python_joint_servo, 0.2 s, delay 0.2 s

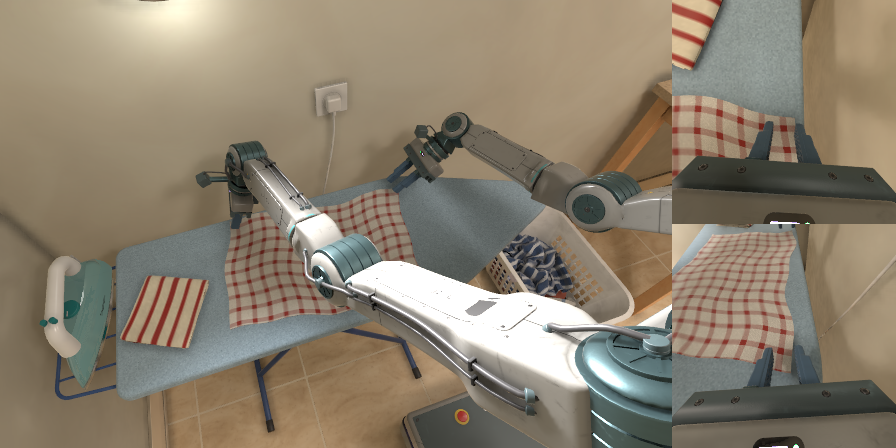R joints 48 -17 31 39 -73 91, 712 136 913, -2 77 -64, 100 2 0, 28. L joints 51 20 34 -6 -80 69, 734 564 916, 4 34 -94, 99 -11 0, 28. Torso joints 879. Camera 98 486 1714, 55 -16 -82, -31 -95 -2
right.servo_j([0.832, -0.299, 0.542, 0.688, -1.280, 1.587])
right.gripper.move(0.028)
left.servo_j([0.889, 0.357, 0.599, -0.107, -1.388, 1.209])
left.gripper.move(0.028)
torso.move(0.879)

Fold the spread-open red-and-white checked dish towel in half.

right.servo_j([0.836, -0.299, 0.528, 0.691, -1.271, 1.580])
left.servo_j([0.910, 0.355, 0.550, -0.114, -1.359, 1.209])
